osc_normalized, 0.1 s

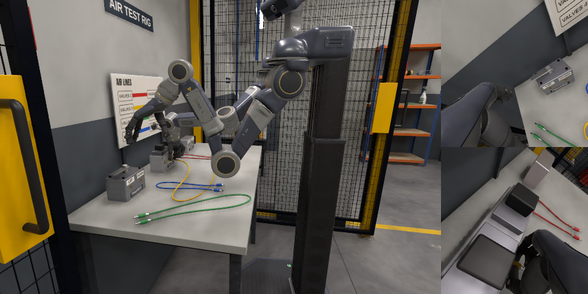R 570 -203 41, 12 23 -96, -13 -96 -25, 0, tips 17 36 105, 19 57 108, 6 46 62, -10 43 56, -22 42 51. L 497 238 263, 0 0 -100, -100 0 0, 96, tips 15 12 123, 21 -106 124, 4 -106 125, -13 -107 122, -28 -104 102. Base. Camera 210 941 430, 9 -96 -26, -100 -9 0

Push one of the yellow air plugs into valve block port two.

[0.011, -0.006, 0.001, 0.000, 0.000, 0.000, 1.00, 0.000, 0.000, 0.000, 0.000, 0.000, 0.000, 0.000, 0.000, 0.000, 0.000, 0.000, 0.000, 0.000, 0.000, 0.000, 0.000, 0.000, 0.000, 0.000, 0.000, 0.000, -1.00, 0.000, 0.000, 0.000, 0.000, 0.000, 0.000, 0.000, 0.000, 0.000, 0.000, 0.000, 0.000, 0.000, 0.000, 0.000, 0.000, 0.000, 0.000]
